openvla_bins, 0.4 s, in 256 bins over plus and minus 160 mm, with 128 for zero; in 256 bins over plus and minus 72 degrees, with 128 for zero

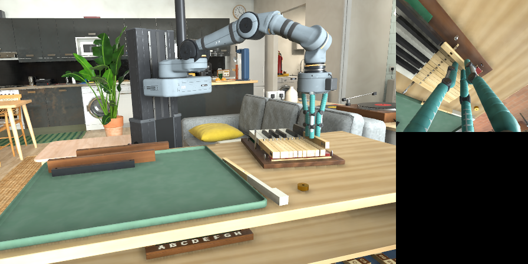R 380 4 977, 4 98 19, 100 -5 4, 20. Base. Camera 303, -4 -98 -21

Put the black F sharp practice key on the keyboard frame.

128 132 129 125 128 127 21 128 128 128
